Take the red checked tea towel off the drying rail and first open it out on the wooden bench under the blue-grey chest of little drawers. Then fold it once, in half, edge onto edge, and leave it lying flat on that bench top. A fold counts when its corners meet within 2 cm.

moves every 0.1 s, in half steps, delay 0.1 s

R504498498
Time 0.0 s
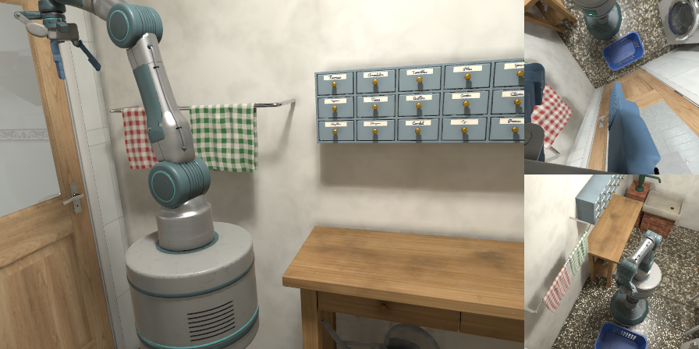C514 R348492557501600499408500460090e422464511

R506500502502500498500
R508506508506498496497
R511516521511496489500
R516526535517496485500
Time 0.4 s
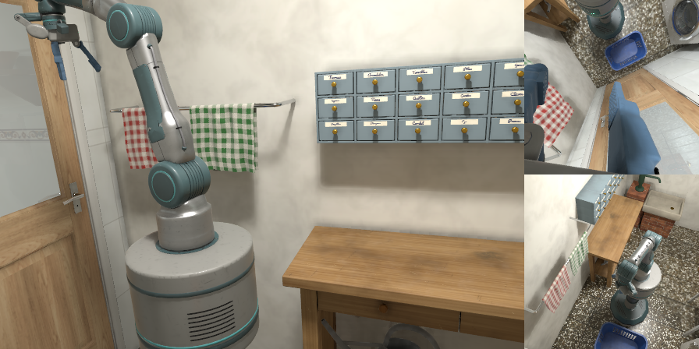C514 R349494558503600502409504459087e422464511

R518536547523494479500
R521542553527492475495
R521544557529492473500
R523544559529492473497
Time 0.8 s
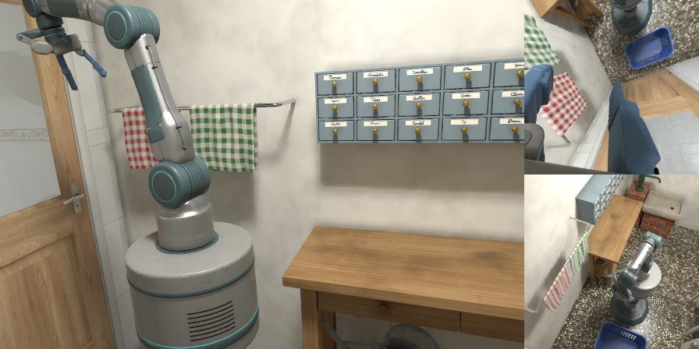C514 R352502569518596519413525457082e420464511

R523544559529492473500
R523544557529490475500
R521544557531490474500
R521542557531492472495
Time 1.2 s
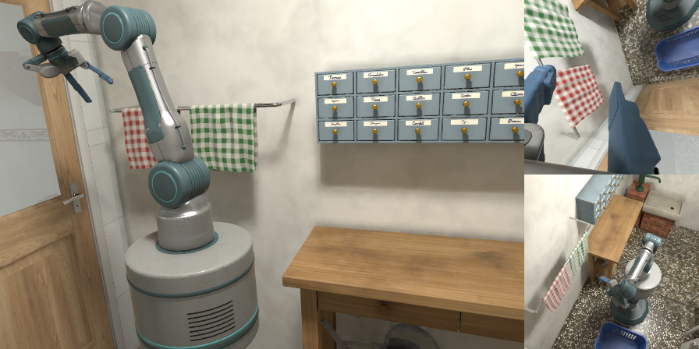C514 R356512582534585539423549459079e417465512

R521542557531492472500
R519542559529492473497
R521542557529490475500
R519542557529490475500
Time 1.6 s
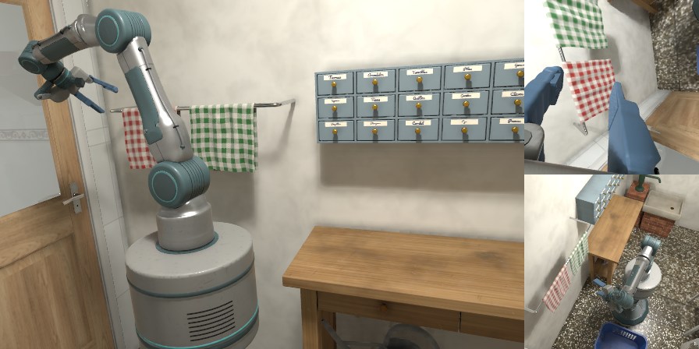C514 R360522594547567557438571468071e413466513

R519540555531492474500
R519542555531492472495
R519542557529490473500
R519540557529490473497
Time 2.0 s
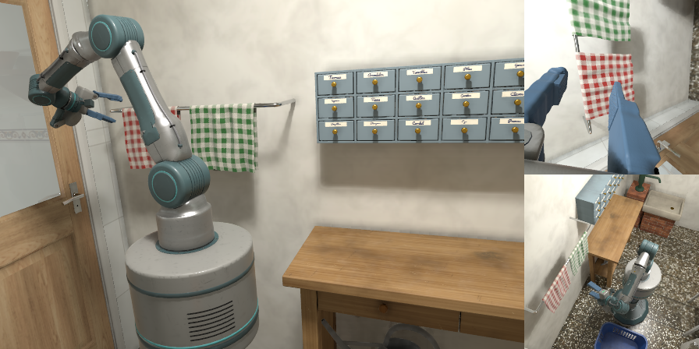C514 R363531606554543572455587481066e407469517

R519540555529492475500
R517542553529492475500
R517542553529490473500
R517540553529490473495
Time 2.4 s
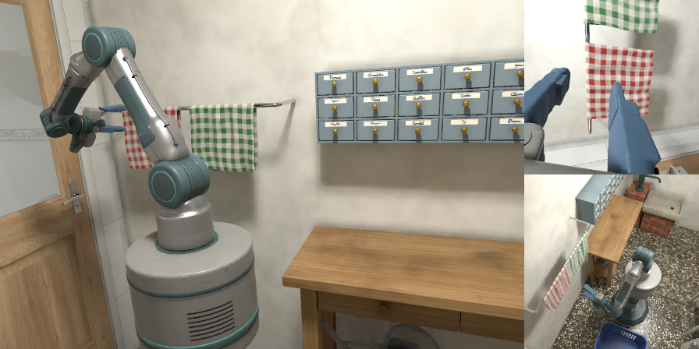C514 R366540619555517582474597498063e399474524

R519540553529490475500
R517540553529490475500
R517542553529492473500
R515542551529492473495
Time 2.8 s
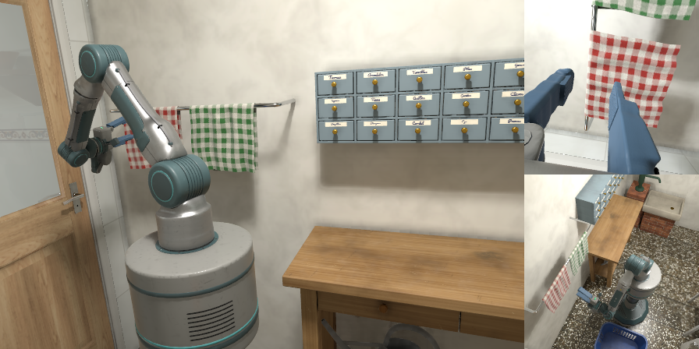C514 R369549630550489586493598517058e389484535

R515540551529490473500
R517538551529490473500
R516538547527492475500
R512536543525492477497
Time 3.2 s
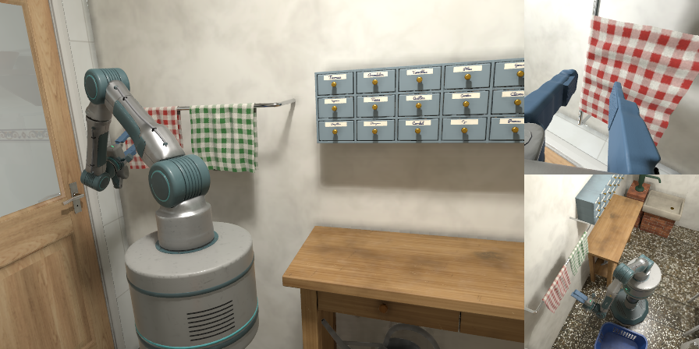C514 R371558642540462584510592537053e382499552

R510526532519494483500
R509518520513496489500
R506506508508496494500
hold
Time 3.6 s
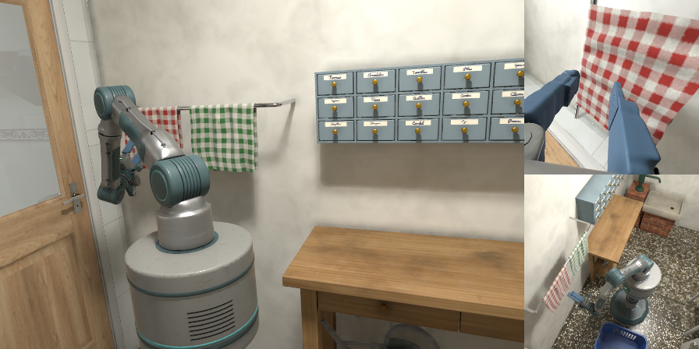C514 R372564648532448579519585549050e381512564

hold
hold
hold
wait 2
R506494498
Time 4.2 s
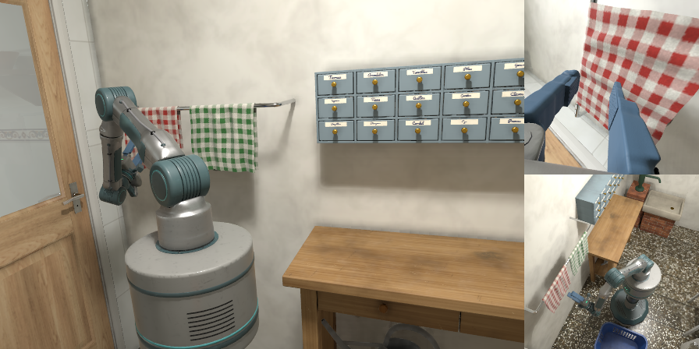C514 R373564648530447579519585550050e382513565

hold
hold
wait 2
R504506500e498514502
R504518500e498526502
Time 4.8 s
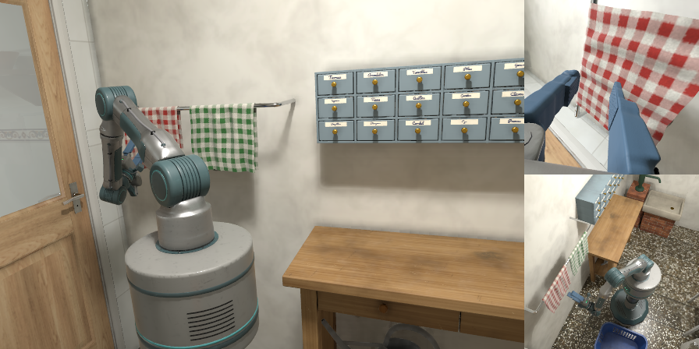C514 R373563648530447579519585550050e382513565

R502532498e498540502
R502542498e496550504
R502550498e496556506
R504548500e496554506
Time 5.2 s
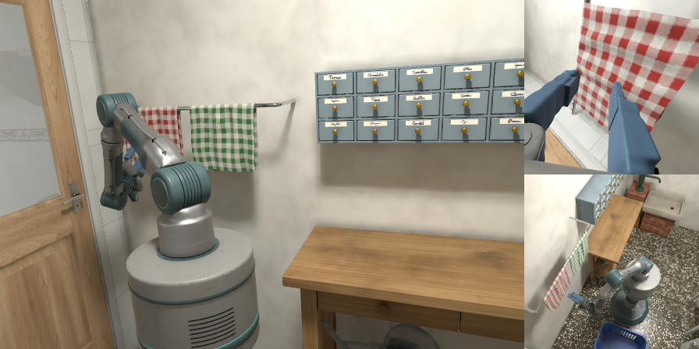C514 R373570648531447579519585550050e382519565

R504540498e498546504
R504532498e500540502
R504534498e500542502
R502538498e500546502
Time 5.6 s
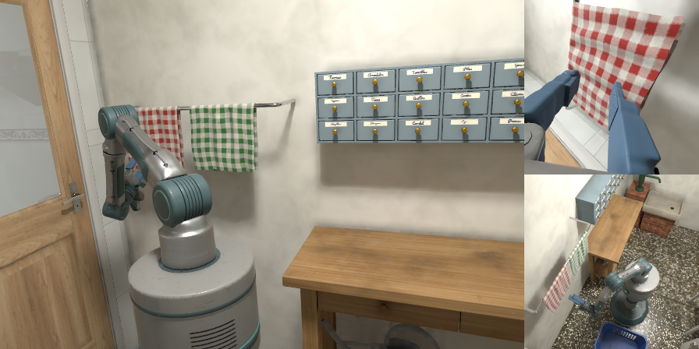C514 R373580648531447579519585550050e381529565

R502542500e498548502
R502540500e498546502
R504536498e500542502
R504534498e500542502
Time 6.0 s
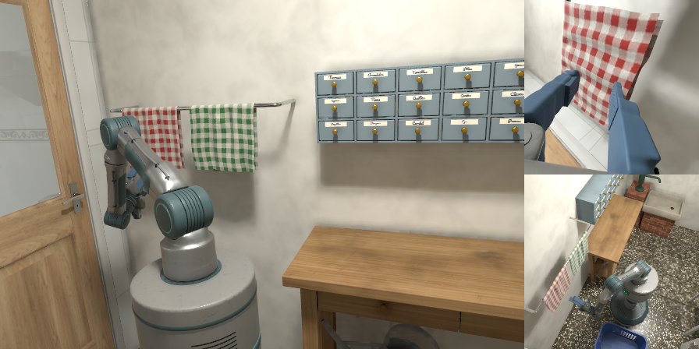C514 R373589648530447579519585549050e381538566

R504534498e500542502
R502534500e500542500
R502526498e504536498
R504512498
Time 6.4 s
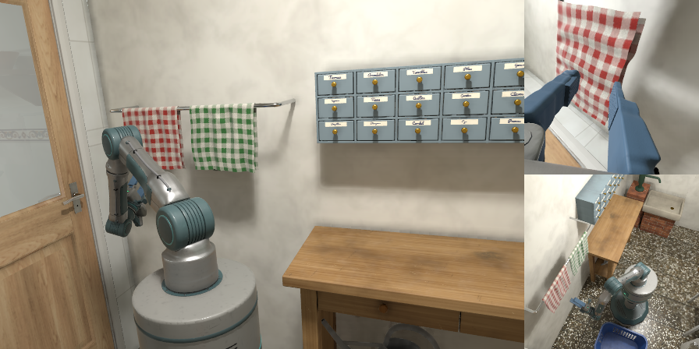C514 R373597648531447579519585550050e381546565

R504500498
hold
hold
hold
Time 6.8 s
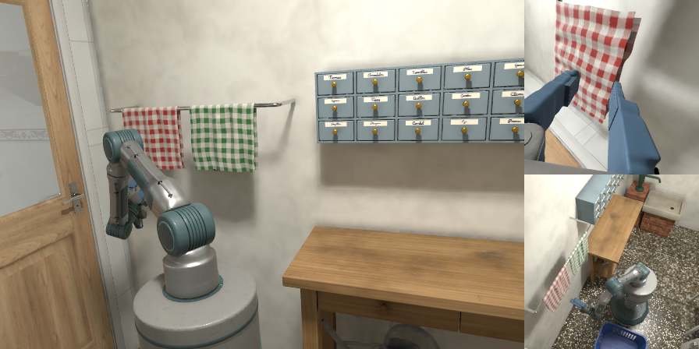C514 R373598648530447579519585550050e382548565

R505496512
R507492526
R512488543
R515482553500500500500
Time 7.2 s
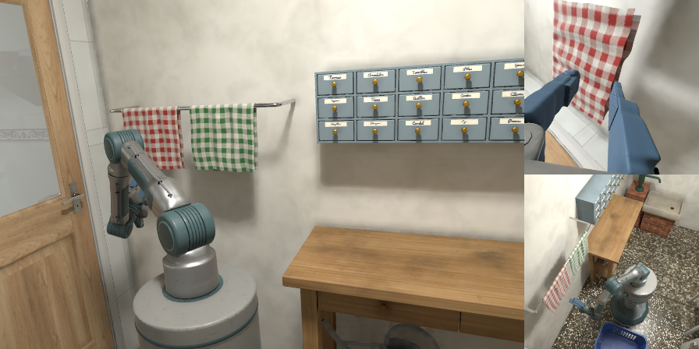C514 R373598651531447579519585550050e383548566

R521474555
R520468547
R518464531
R511464517
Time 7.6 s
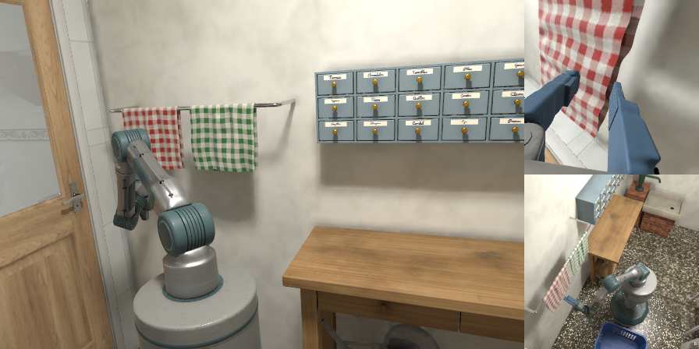C514 R376593662531447579519585550050e388548570

R509470518
R509478522
R511482517
R508480510500500500486
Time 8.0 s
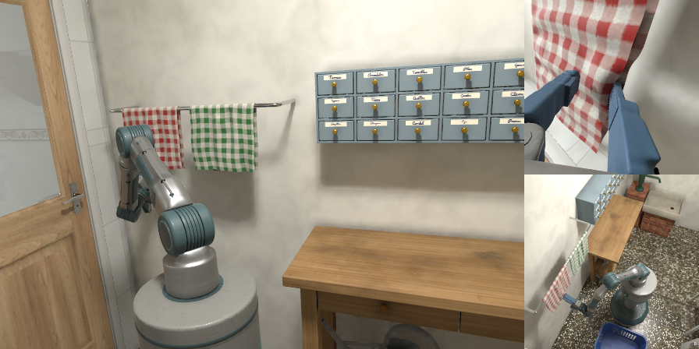C514 R378588667531447579519585550050e391545570

R502478496
R495478482500500500466
R491482472
R491486472
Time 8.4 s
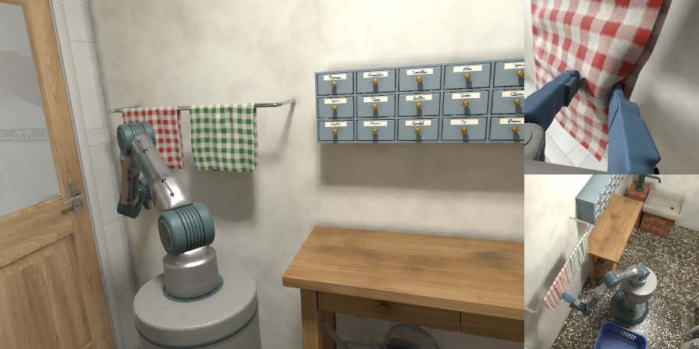C514 R378584667531447579519585549050e392542568

R495490482
hold
hold
R504498500500500500491
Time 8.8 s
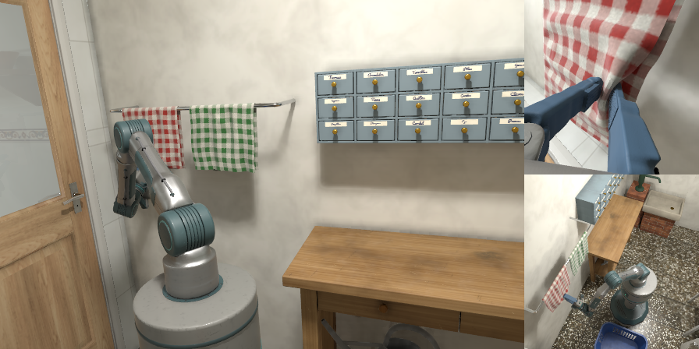C514 R377582663531447579519585549016e391540566

R502496498
R502496496
hold
hold
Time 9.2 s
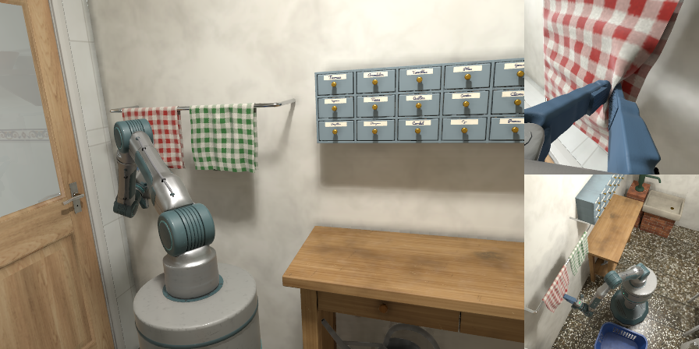C514 R377582663531447579519585549004e391540566

R502498500500500500495
hold
hold
hold
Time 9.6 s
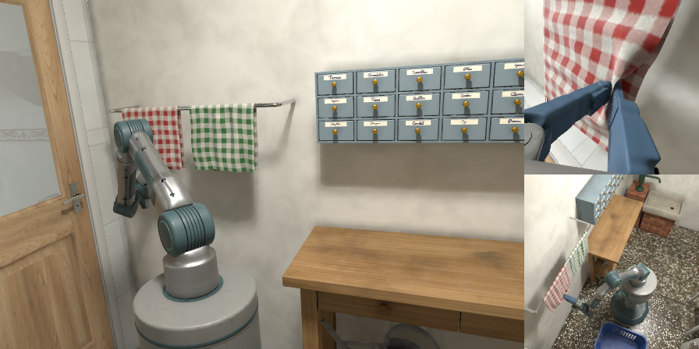C514 R377582663531447579519585549002e391540566

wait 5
R502494496
R497484482498500502500
R490468466494500504500
R481446445488500505500
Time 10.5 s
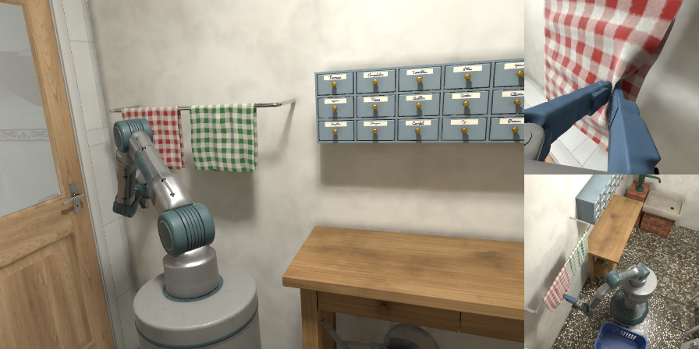C514 R377581662531448580519585549002e391539565

R474430429482502507500
R472422421480502509500
R470422419482500509500
R472424421482500507500
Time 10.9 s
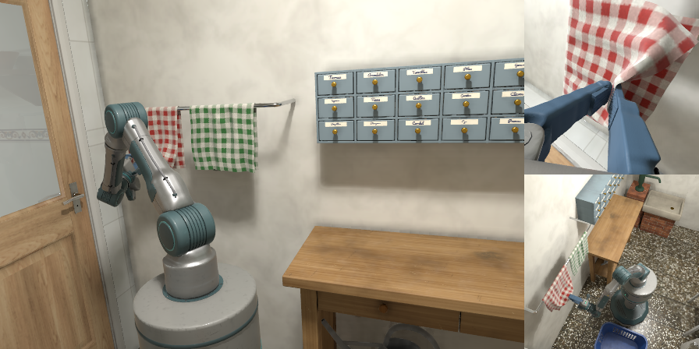C514 R371568649533458585515591539002e393523549

R474422423480502507500
R476420425478502509500
R478420425479500511500
R480418425478500509500
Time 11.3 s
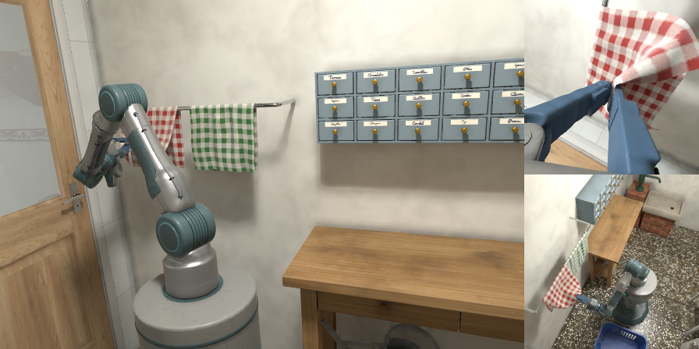C514 R365552632535473590511596525002e401510529

R482416425478500509500
R484416427477500511500
R484416427475500511500
R484414427474500509500
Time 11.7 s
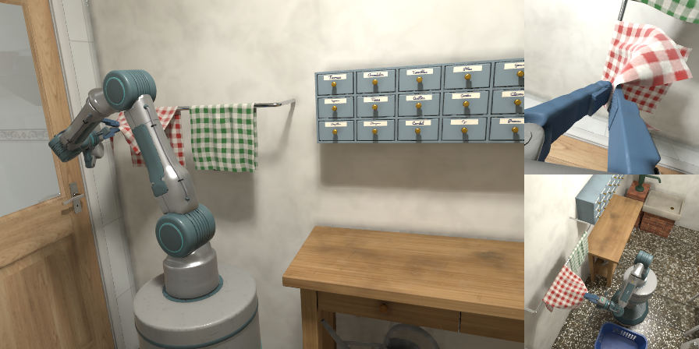C514 R360536617536491593503600509002e413502515

R486416427476500509500
R486418425477502511500
R486422421477502511500
R488428416476500509500
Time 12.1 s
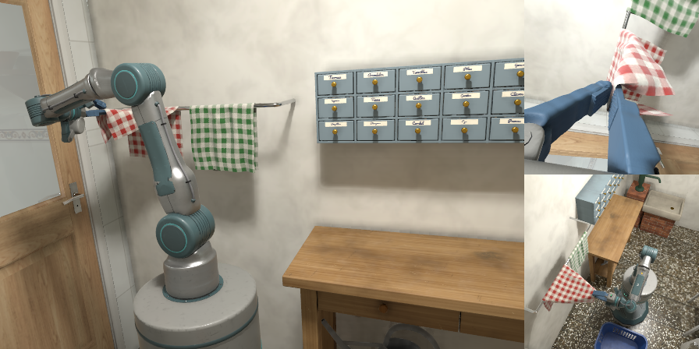C514 R356518601536511592496599490002e421499507

R490434410476500509500
R493442406478502509500
R497450406480502509500
R510460419482504509500
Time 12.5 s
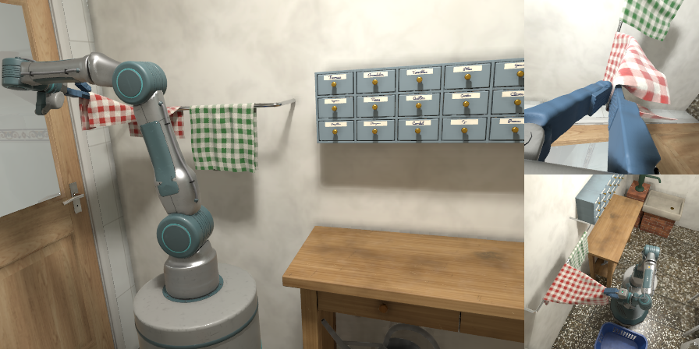C514 R353505582535529589490596473002e422498503

R529470437484508507500
R554486465486512505500
R578498490490514504500
R599506513494516504500
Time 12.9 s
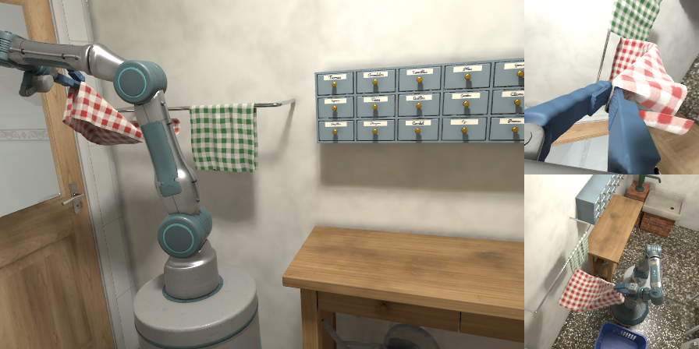C514 R358499568536541584484591462002e425498501

R609512527496518504500
R614516532496520502500
R612516533496520502500
R612516531496518502500
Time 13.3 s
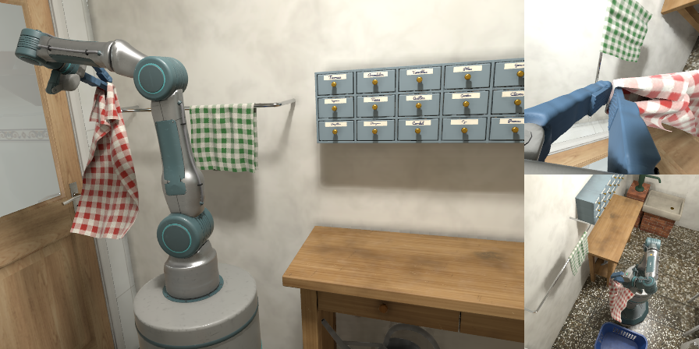C514 R379501573545545577477589461002e439497500

R614516530496518502500
R616516528498520502500
R611516527498522504500
R609514523496524504500
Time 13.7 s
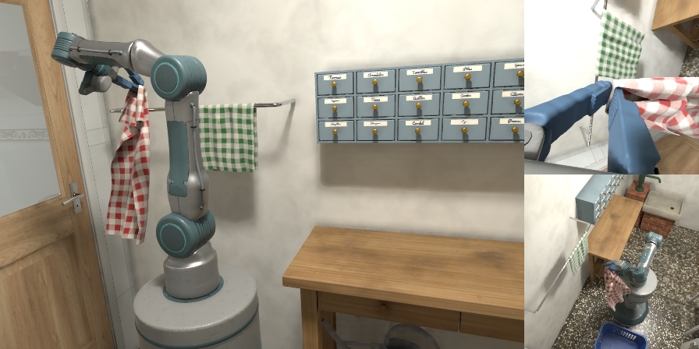C514 R403505580553548569470588462002e450497494

R607514517496526504500
R605514511496528506500
R602512507496530508500
R602510501496534510500
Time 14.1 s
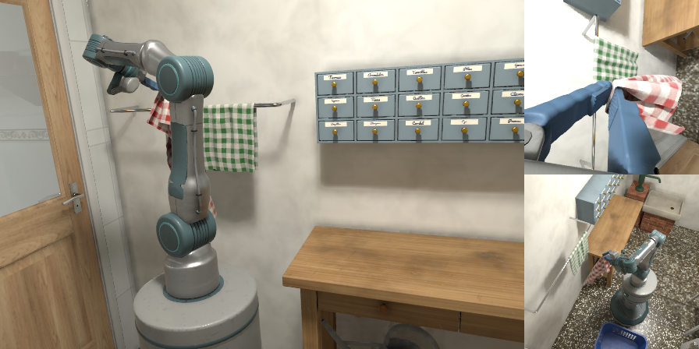C514 R425509585563553557460585466002e454498488

R600510497496536510500
R598510493496538510500
R596510493496540510500
R596510493496540508500
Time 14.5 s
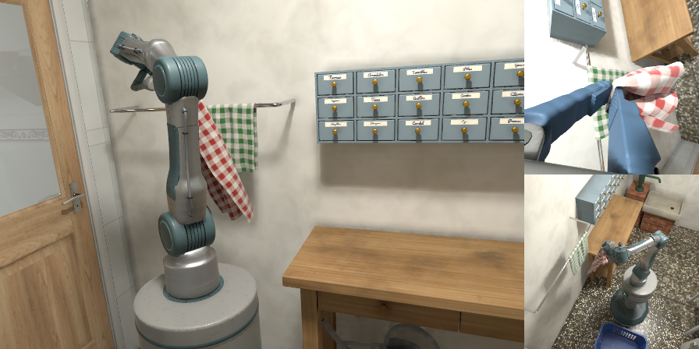C514 R446512585570560538446580474002e451498484

R596510493496538508500
R596512491496538510500
R596512489496538510500
R598512491496538510500
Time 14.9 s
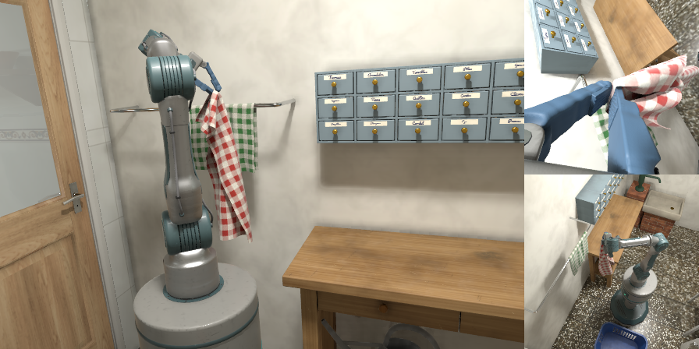C514 R466515584573567516434574488002e445498486

R600512493498536510500
R604516493500534510500
R606518491500532510500
R608520491500530510500
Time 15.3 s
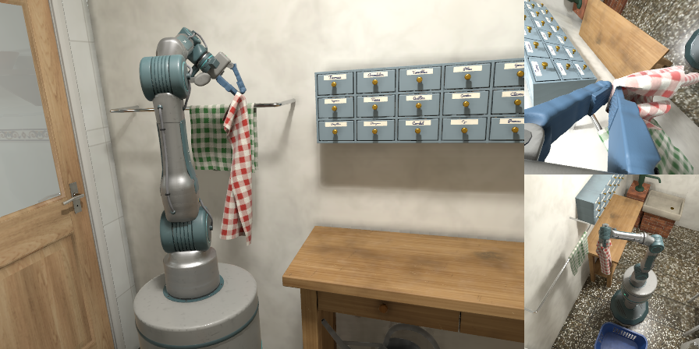C514 R486518583568573497427568505002e441497494

R610522493500528510500
R612524493502526510500
R610522491502524508500
R588518492502520506500
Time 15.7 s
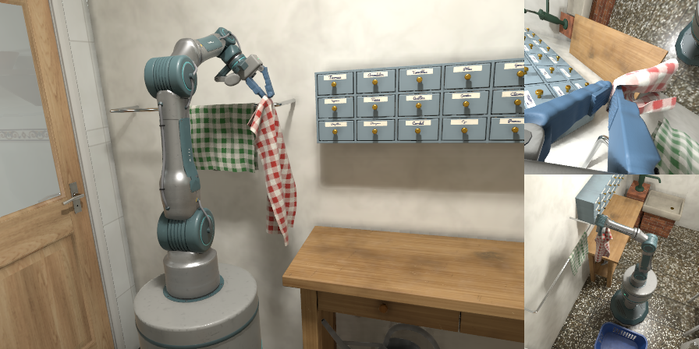C514 R509523581559579484423561521002e443497505

R562512493502514504500
R530504495502508502500
hold
R500498496
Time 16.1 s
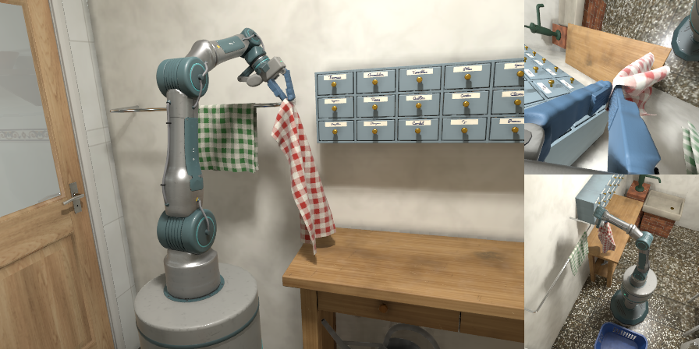C514 R523526581553582479423557530002e447498512

hold
hold
hold
R498498496
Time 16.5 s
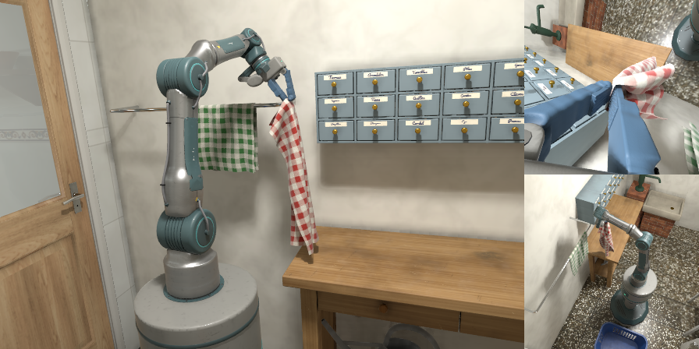C514 R523526580553582479424557530002e447498512

R496498496
R496498496
hold
hold
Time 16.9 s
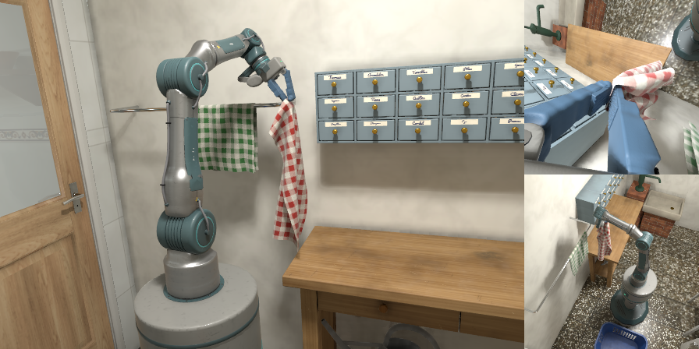C514 R523527580553582479424557530002e447498512

hold
hold
hold
hold
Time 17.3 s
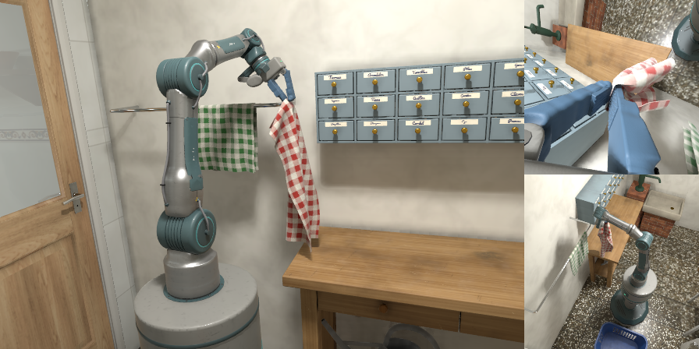C514 R523527580553582479424557530002e447498512

hold
hold
hold
hold
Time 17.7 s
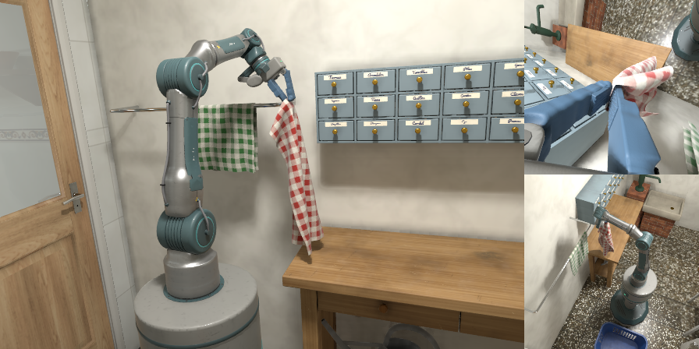C514 R523527580553582479424557530002e447498512

hold
hold
hold
hold
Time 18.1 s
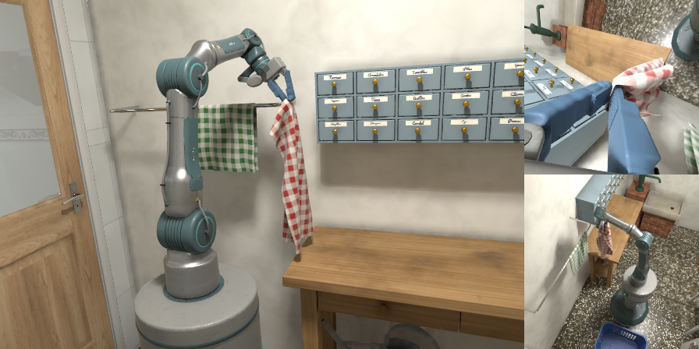C514 R523527580553582479424557530002e447498512

hold
hold
hold
hold
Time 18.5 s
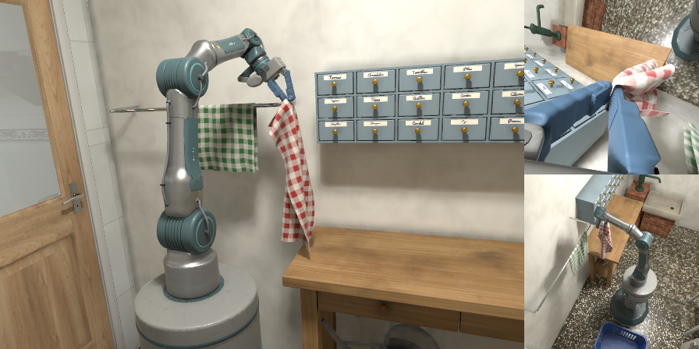C514 R523527580553582479424557530002e447498512

hold
hold
hold
hold
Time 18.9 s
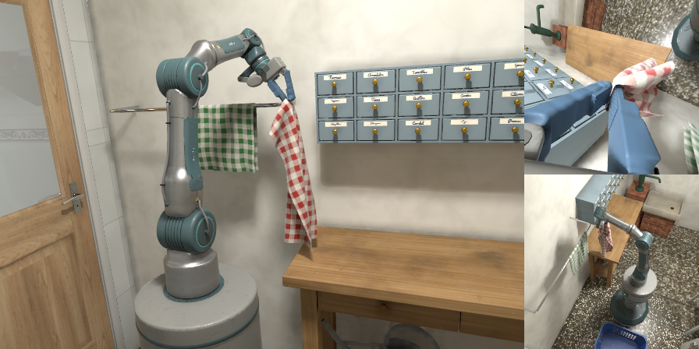C514 R523527580553582479424557530002e447498512

hold
hold
hold
hold
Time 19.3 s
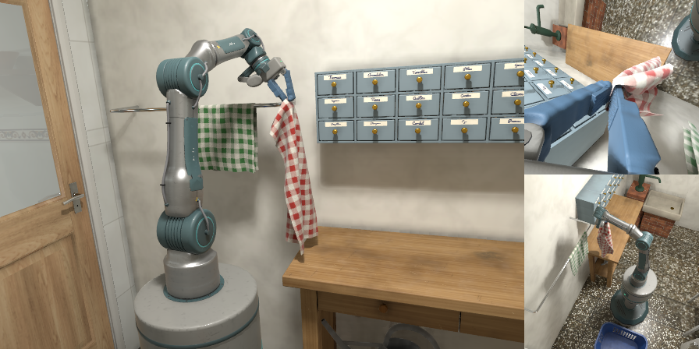C514 R523527580553582479424557530002e447498512

hold
hold
hold
hold
